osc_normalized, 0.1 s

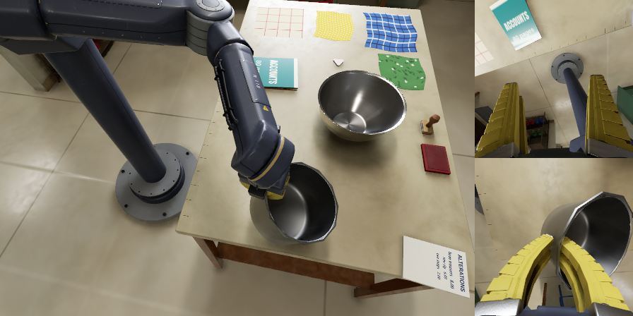R 577 -505 157, 9 19 -98, 91 -43 0, 2. L 446 -22 370, 0 0 -100, -44 -90 0, 110. Camera 522 -770 758, -1 51 -86, 100 -6 -5

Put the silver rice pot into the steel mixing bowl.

[0.001, 0.002, 0.006, 0.000, 0.000, 0.000, 1.00, 0.000, 0.000, 0.000, 0.000, 0.000, 0.000, -1.00]
